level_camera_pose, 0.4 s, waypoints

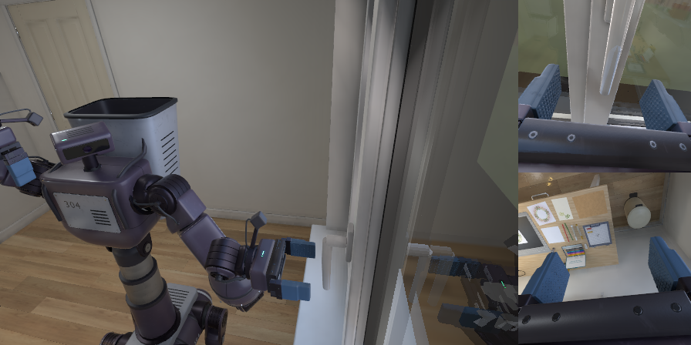R -562 265 552, 0 100 0, 97 0 -25, 94. L 60 447 419, 97 -1 -25, -25 3 -97, 94. Camera 1781, -4 47 88, 100 7 0
R359566388500600500597500475094 L515612355597499475475503403094

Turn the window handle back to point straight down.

R360566388 L501612358597499476476505403094
